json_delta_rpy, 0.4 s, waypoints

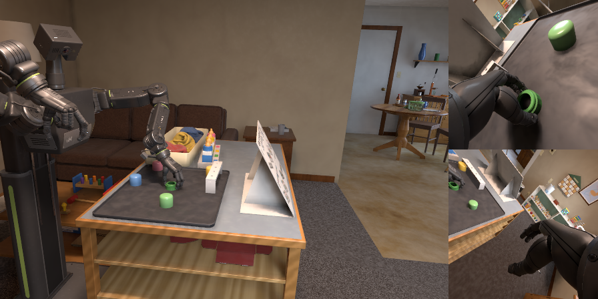R 384 -473 333, 0 0 -100, 96 29 0, 56, tips 13 5 105, 20 74 105, 5 74 105, -9 34 55, -18 33 50. L 510 14 19, 0 0 -100, -96 30 0, 45, tips 13 -6 105, 20 -64 105, 5 -64 105, -9 -34 56, -18 -33 50. Base. Camera 839 -1154 521, -10 96 -27, 99 11 4

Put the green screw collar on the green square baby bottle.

{"right": {"position": {"x": 0.1, "y": 0.1, "z": 0.0}, "thumb": {"thumb_x": 0.1, "thumb_y": 0.1, "thumb_z": 0.0}, "index": {"index_x": 0.0, "index_y": -0.1, "index_z": -0.1}, "ring": {"ring_x": -0.1, "ring_y": 0.2, "ring_z": 0.1}, "little": {"little_x": 0.5, "little_y": 0.2, "little_z": -0.1}}, "left": {"position": {"x": 1.8, "y": 8.4, "z": 24.5}, "rotation": {"roll": 0.1, "pitch": 0.1, "yaw": 1.0}, "grip": 0.33, "thumb": {"thumb_x": 1.9, "thumb_y": -28.3, "thumb_z": -5.0}, "index": {"index_x": -1.2, "index_y": 13.6, "index_z": -3.1}, "middle": {"middle_x": 0.3, "middle_y": 15.2, "middle_z": -4.2}, "ring": {"ring_x": 0.0, "ring_y": 0.0, "ring_z": -3.4}, "little": {"little_x": 0.8, "little_y": -1.0, "little_z": -3.5}}, "base": {"forward": 0.0, "left": -0.1, "turn_left": 0.0}}
